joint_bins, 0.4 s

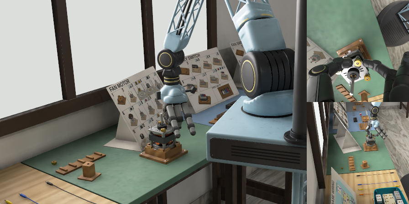R joints 52 36 21 126 -31 23 -139, 488 -290 918, 0 0 -100, -68 73 0, 25, tips 0 -25 157, 30 125 157, 0 23 160, -30 123 158. Torso joints 580. Base. Camera -184 1257 1524, 42 -86 -29, -90 -42 -6

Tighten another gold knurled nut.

128 128 128 128 128 128 128 25 128 131 128 128 128 128 128 124 128 128 128 128 128 128 128 128
